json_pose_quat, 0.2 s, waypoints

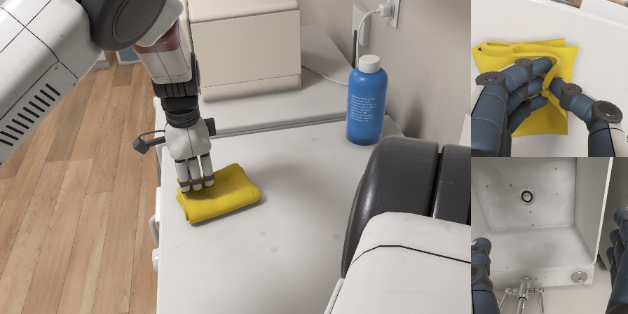R 507 22 547, 0 0 -100, 0 100 0, 126, tips 0 -75 145, 23 74 147, 0 74 147, -23 74 147. L 375 640 346, -1 6 -100, -17 98 6, 3, tips 0 9 143, 23 -7 145, 0 -12 146, -23 -9 145. Camera 430 -74 901, 3 81 -58, 99 -11 -9
{"right": {"position": [0.507, 0.022, 0.547], "rotation": [0.001, -0.001, 1.000, 0.001], "gripper": 0.126, "thumb": [0.000, -0.075, 0.145], "index": [0.023, 0.074, 0.147], "middle": [0.000, 0.074, 0.147], "ring": [-0.023, 0.074, 0.147]}, "left": {"position": [0.375, 0.640, 0.346], "rotation": [0.004, 0.088, -0.996, -0.032], "gripper": 0.003, "thumb": [0.000, 0.009, 0.143], "index": [0.023, -0.007, 0.145], "middle": [0.000, -0.012, 0.146], "ring": [-0.023, -0.009, 0.145]}}

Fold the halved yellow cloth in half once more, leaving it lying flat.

{"left": {"position": [0.375, 0.640, 0.337], "rotation": [0.003, 0.088, -0.996, -0.032], "gripper": 0.000, "thumb": [0.000, 0.003, 0.141], "index": [0.023, -0.006, 0.145], "middle": [0.000, -0.007, 0.144], "ring": [-0.023, -0.007, 0.144]}}
